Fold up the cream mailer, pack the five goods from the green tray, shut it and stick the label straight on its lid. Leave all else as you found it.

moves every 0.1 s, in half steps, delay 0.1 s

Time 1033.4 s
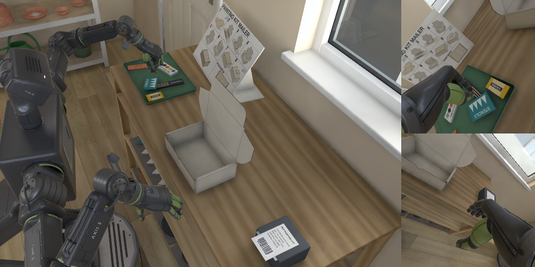C546 R469724392500600500594500533077t515501624i521593626m504593626r488594622l473593608e414711323 L449734576500600501400500505000t515461625i517448626m506456574r490460566l479461560e354710584

Lt500526503i500465503m499486535
Lt501537501i503455500m499456548
Lt501538496i505465497m500447536
Lt500527495i506478496m501456516
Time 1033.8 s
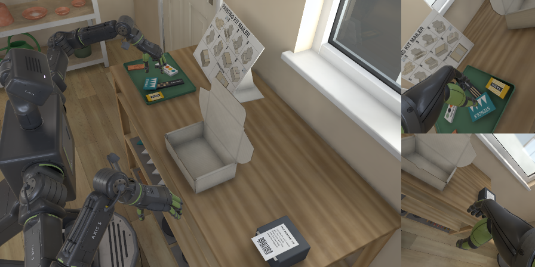C546 R469724392500600500594500533077t515501624i521593626m504593626r488594622l473593608e414711323 L449734576500600501400500505054t515490628i518410628m505432618r490460566l479461560e354710584

Lt499516496i504489497m501477502
Li503494498m501487500
Lt500503499
L499504504t500488501i501507500m500509500
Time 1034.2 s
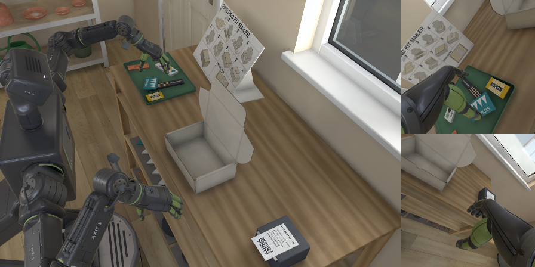C546 R469724392500600500594500533077t515501624i521593626m504593626r488594622l473593608e414711323 L449734576500600501400500505096t515512623i523398625m506395626r490460566l479461560e354710584

L488522521499498498500t500483501i501510500m500511500
L477544539499494498500m500511500
L472556548499494496500t500494500
L475552546501496496500t500498500i500504500m500505500
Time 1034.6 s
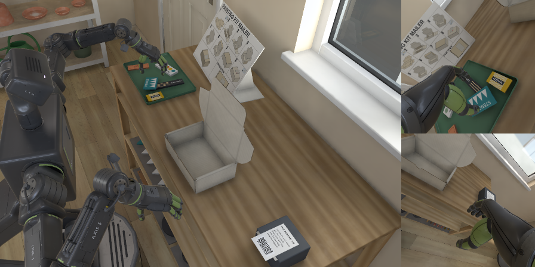C546 R469724392500600500594500533077t515501624i521593626m504593626r488594622l473593608e414711323 L445742583502600500400502502073t515495624i524408625m506407626r490460566l479461560e347713583

L486530528t500498500i500501500m500501500
L496508508500498500500t500499500i500503500m500503500
hold
Lt500501500
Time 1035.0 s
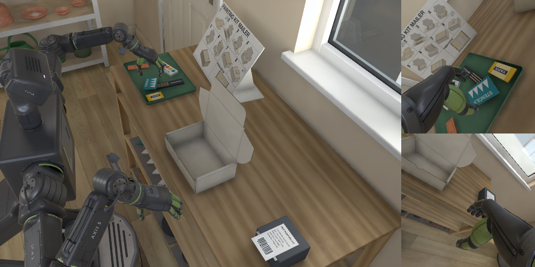C546 R468724392500600500594500533077t515501624i521593626m504593626r488594622l473593608e414711323 L443747587503600500400503501069t515494624i524410625m506410626r490460566l479461560e345714582

L500502500
L500516506
L500528513
L500532513
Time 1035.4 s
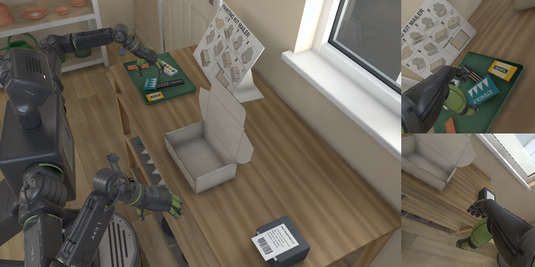C546 R468724392500600500594500533077t515501624i521593626m504593626r488594622l473593608e414711323 L443750588503600500400503501069t515495624i524411625m506411626r490460566l479461560e344714582

L501530508
L499528503
L500524500
L500516500
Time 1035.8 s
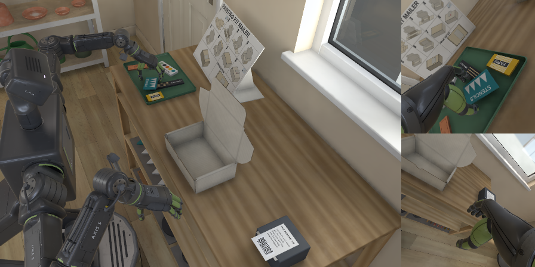C546 R468724392500600500594500533077t515501624i521593626m504593626r488594622l473593608e414711323 L443756590503600500400503501069t515495624i524411625m506411626r490460566l479461560e343714582

L500512500
hold
hold
Lt500498500i500502500m500501499
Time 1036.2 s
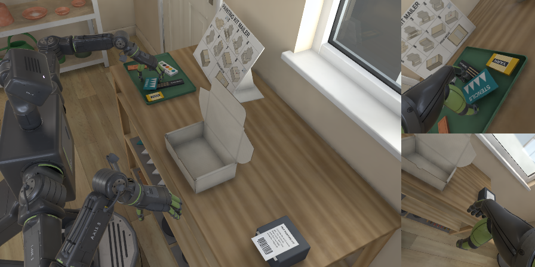C546 R468724392501600500594500533077t515501624i521593626m504593626r488594622l473593608e414711323 L443756589505600500400505500069t515495624i524411625m506411626r490460566l479461560e343714582

L501504502t500496500r500500499
L501496502t500494500i500503500m500502499r500499498l500500498
L501496502t500495500i500504500m500502500r500500497l500500497
L501496502t500496500i500504500m500503500r500500497
L501500502501500502500t500501500i500501500r500500502l500500501
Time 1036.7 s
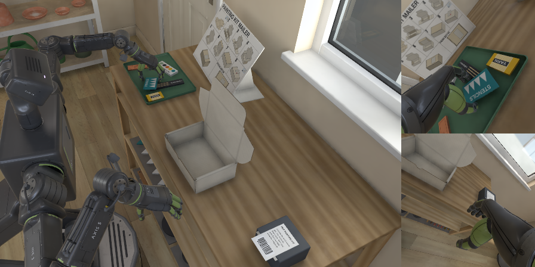C546 R469724392500600500594500533077t515501624i521593626m504593626r488594622l473593608e414711323 L443756590503600500400503501060t515489624i524415625m506413625r490460564l479461557e343714582

L501504502r500500502
L500508500
L499508498r500500501
hold
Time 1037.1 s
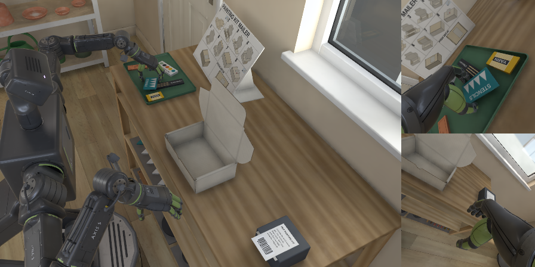C546 R469724392500600500594500533077t515501624i521593626m504593626r488594622l473593608e414711323 L443758590503600500400503501061t515491624i524415625m506415625r490460566l478461559e343714582

hold
Lt500495500i500506500m500505500
hold
Lt500495500
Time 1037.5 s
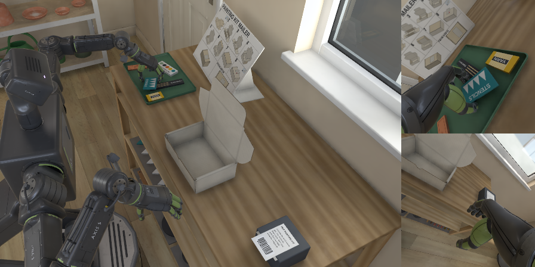C546 R468724392501600500594500533077t515501624i521593626m504593626r488594622l473593608e414711323 L443758590502600500400502501056t515489624i524418625m506418625r490460566l478461559e343714582

Lt500500501i499500500m500504500
Lt500496500i499502500m500501500r500500499
Lt501491500i499504500m500503500r500500497l501500498
Lt501489499
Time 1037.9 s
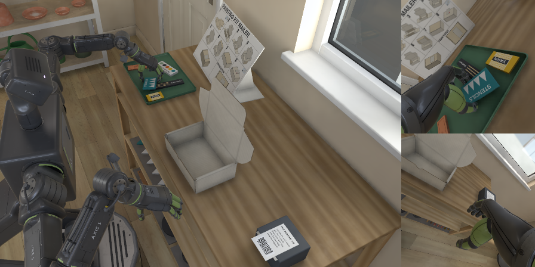C546 R468724392500600500594500533077t515501624i521593626m504593626r488594622l473593608e414711323 L443758590503600500400503501055t515489625i523419625m506419625r490460565l478461559e343714582

Li500505500r500500497l501500497
Lm500504500r500500497
Lt500491499m500504499l501500498
Lr500500497l500500498
hold
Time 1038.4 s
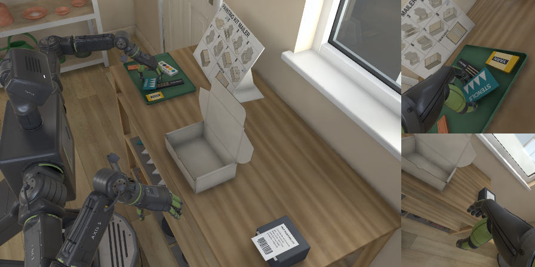C546 R468724392500600500594500533077t515501624i521593626m504593626r488594622l473593608e414711323 L443758590503600500400503501054t515488624i524419625m506419625r490460561l479460555e343714582

Lr500499497l500500498
hold
Lr500499498l500499498
hold
L502494499r500499498l500499498
L502490499
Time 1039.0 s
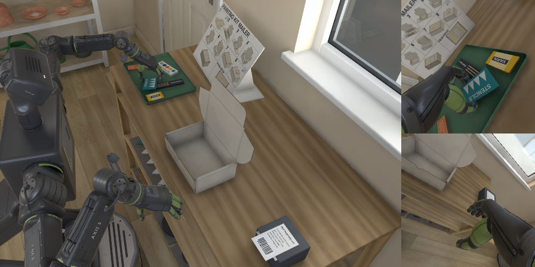C546 R468724392500600500594500533077t515501624i521593626m504593626r488594622l473593608e414711323 L443757590503600500400503501054t515488624i524419625m506419625r490459558l478460552e343714582

L502486499
L502482499r499498499l500499499
L502478499
L500476500
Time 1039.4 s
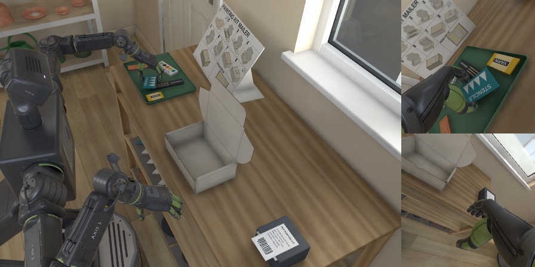C546 R468724392500600500594500533077t515501624i521593626m504593626r488594622l473593608e414711323 L443754590503600500400503501054t515488624i524419625m506419625r490458556l478459551e344714582

L500482500
hold
hold
hold
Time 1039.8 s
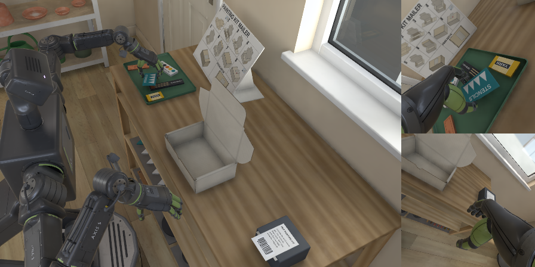C546 R468724392500600500594500533077t515501624i521593626m504593626r488594622l473593608e414711323 L443752590503600500400503501054t515488624i524419625m506419625r490457556l478458551e344714582

L509448489500518500500
L518402471501536497500
L526410434503542497500
L533446403503542497500
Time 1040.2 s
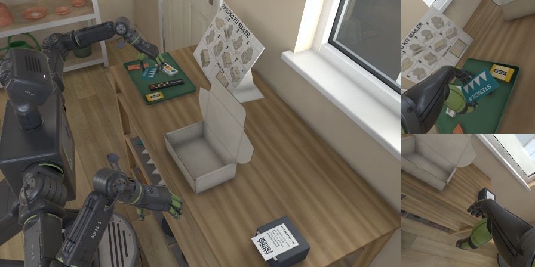C546 R468724392501600499594500533077t515501624i521593626m504593626r488594622l473593608e414711323 L445739586504600500402504517054t515488624i524419625m506419625r490457556l478458551e348713583

L537474384504540499500
L538490380504536499500e551486502
L540496379501534497500e557480500
L542494380501534497500
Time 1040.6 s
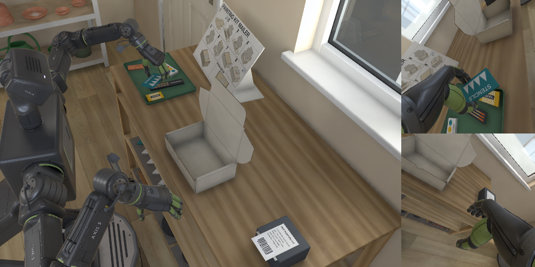C546 R469724392500600499594500533077t515501624i521593626m504593626r488594622l473593608e414711323 L453734561506600502411504545054t515488624i524419625m506419625r490457556l478458551e359710584

L542496380501536497500
L543498382501536497500
L545498384503534497500
L547496383503532497500e596480472
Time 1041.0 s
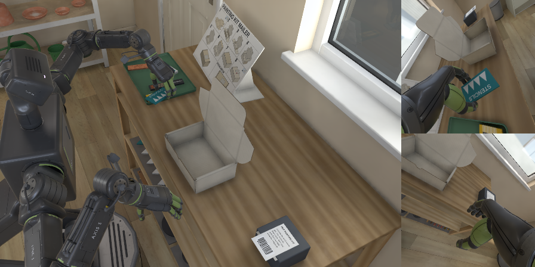C546 R469724392500600499594500533077t515501624i521593626m504593626r488594622l473593608e414710323 L464733532508600503428504570054t515488624i524419625m506419625r490457556l478458551e381706582

L552496383501528497500e599476462
L556496384502522499500
L564498390502516499500
L571500396499512498500
